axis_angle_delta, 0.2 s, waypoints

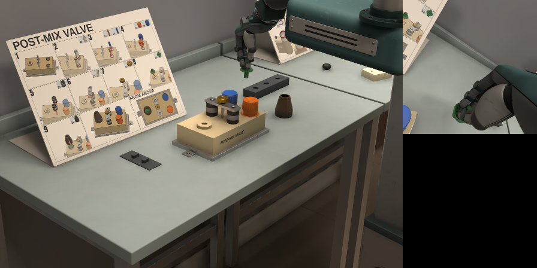R 526 -121 146, 0 0 -100, 96 -28 0, 3, tips 16 37 124, 21 53 125, 4 57 125. Base. Camera -622 1070 731, 67 -60 -43, -67 -75 1

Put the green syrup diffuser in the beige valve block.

position: -3.3 9.3 1.8; rotation: 0.03 0.03 1.00 10.5; gripper: 0.0; thumb: 0.1 1.1 -0.4; index: -0.1 -0.6 -0.2; middle: 0.1 -0.6 -0.3
